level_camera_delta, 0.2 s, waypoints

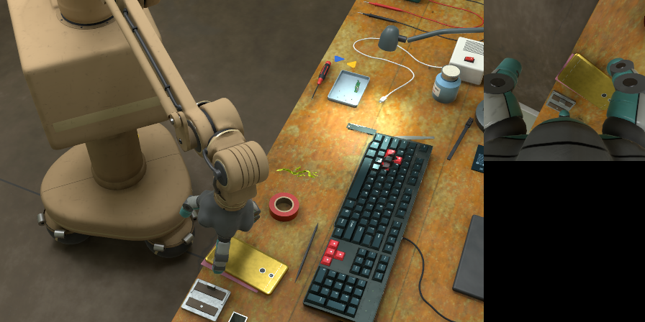R -63 1001 697, -21 97 11, 85 23 -47, 127, tips 0 -74 120, 64 37 120, -64 37 120. Camera 1080, -2 75 66, 100 2 0

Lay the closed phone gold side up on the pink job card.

R501493507500500498506t500494500i505503500m495503500
